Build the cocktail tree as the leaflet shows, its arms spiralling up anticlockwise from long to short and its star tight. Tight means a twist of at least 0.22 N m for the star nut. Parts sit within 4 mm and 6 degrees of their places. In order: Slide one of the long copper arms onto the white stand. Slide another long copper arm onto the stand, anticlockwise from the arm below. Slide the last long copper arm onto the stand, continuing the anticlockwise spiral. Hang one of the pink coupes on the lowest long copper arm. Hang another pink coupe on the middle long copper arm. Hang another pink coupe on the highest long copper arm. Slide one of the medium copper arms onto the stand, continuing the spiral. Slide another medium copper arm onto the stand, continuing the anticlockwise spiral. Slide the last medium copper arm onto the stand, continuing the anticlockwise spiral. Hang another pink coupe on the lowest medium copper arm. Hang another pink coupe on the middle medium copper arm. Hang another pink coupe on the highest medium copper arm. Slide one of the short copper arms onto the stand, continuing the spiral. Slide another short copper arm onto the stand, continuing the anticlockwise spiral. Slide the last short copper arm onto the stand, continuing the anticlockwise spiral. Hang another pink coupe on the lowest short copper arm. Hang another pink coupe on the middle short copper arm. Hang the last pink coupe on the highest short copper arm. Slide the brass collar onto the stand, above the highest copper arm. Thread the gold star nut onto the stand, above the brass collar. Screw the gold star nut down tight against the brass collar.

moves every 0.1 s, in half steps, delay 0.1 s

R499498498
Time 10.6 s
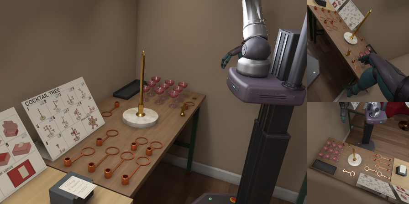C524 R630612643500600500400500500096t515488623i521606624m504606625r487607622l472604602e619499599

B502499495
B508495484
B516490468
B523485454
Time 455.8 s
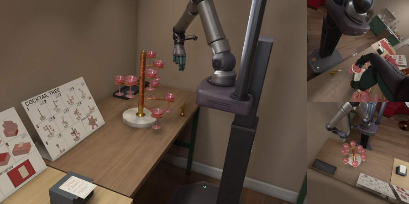C524 R552621646500600499511499401051t515514625i524579626m507580625r490540566l478539559e567514611

R529576485502458500500e554518562
R525574482501458502500e549524560
R522576479500456502500e537528557
R517576475500458502500e524532552
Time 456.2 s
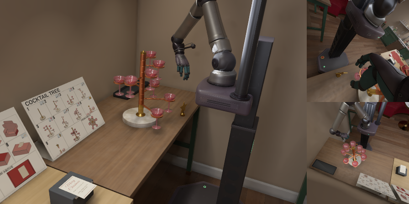C524 R557635643500600499536499407051t515514625i524579626m507580625r490540566l478539559e575518621

R513576472500458500500e512536549
R511576472500458500500e508540550
R511578474500458500500e507546553
R510580478500462500500e510556558
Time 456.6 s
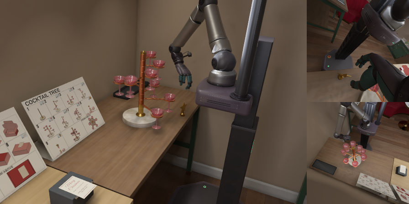C524 R559646639500600499555499417051t515514625i524579626m507580625r490540566l478539559e577523627

R509582482502466500500e511562561
R505574487502474500500e512564557
R504564493502482500500e512558549
R503548497e511548538
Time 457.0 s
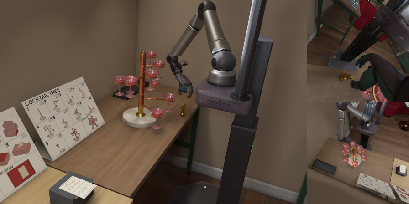C524 R560660636500600499571499430051t515514625i524579626m507580625r490540566l478539559e578533637

R502534500500494500500e510536527
hold
hold
hold
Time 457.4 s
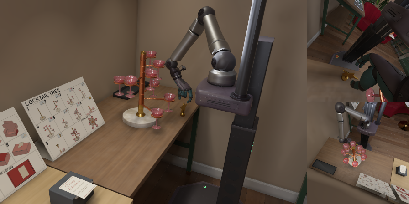C524 R560667636500600499575499434051t515514625i524579626m507580625r490540566l478539559e580540643

R500500498
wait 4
R501498496
hold
hold
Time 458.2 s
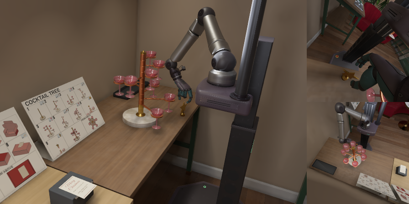C524 R560667636500600499575499434051t515514625i524579626m507580625r490540566l478539559e580540643

hold
hold
R502504499t500505500i500495500m500495500
R503510497
R503518497t500505500i500494500m500495500
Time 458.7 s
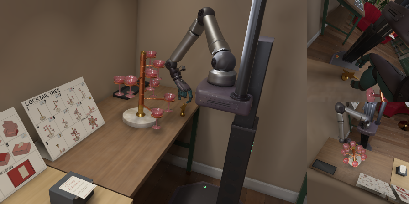C524 R560668636500600499575499434046t515516625i524577626m507577625r490540566l478539559e580540643

R503526497t500505500i500495500m500495500
R502534499t500503500i500498500m500499500
R502538499t500508498i499496499m500496499r500500499l501500499
R500536498t500503499i500498499m500498499r500500501l501500500
